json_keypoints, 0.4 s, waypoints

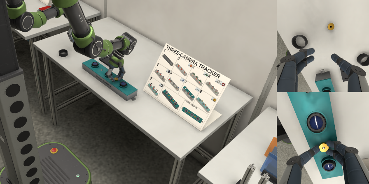R 466 -108 60, 1 -1 -100, 99 -16 1, 14, tips 0 -16 144, 12 17 146, -12 13 145. L 515 314 103, 0 0 -100, 93 -36 0, 43, tips 0 31 145, 12 -30 146, -12 -30 147. Base. Camera -490 -1139 1123, 58 51 -63, 71 -70 8
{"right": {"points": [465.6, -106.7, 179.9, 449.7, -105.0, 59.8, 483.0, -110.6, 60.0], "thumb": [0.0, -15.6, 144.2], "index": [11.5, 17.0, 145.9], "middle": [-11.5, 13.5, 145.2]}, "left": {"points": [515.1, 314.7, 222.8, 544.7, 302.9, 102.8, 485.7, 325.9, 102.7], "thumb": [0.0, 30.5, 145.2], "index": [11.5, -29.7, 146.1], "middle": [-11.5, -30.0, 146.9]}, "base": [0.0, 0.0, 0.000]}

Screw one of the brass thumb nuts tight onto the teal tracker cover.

{"right": {"points": [468.2, -105.7, 180.4, 463.0, -96.1, 60.4, 472.7, -114.2, 60.3], "thumb": [0.0, 17.0, 124.7], "index": [11.5, -10.2, 133.5], "middle": [-11.5, -8.2, 134.4]}, "left": {"points": [515.4, 314.5, 222.7, 544.9, 302.8, 102.7, 485.7, 325.9, 102.7], "thumb": [0.0, 30.8, 145.3], "index": [11.5, -29.8, 146.1], "middle": [-11.5, -29.9, 146.5]}, "base": [-0.1, 0.0, 0.000]}
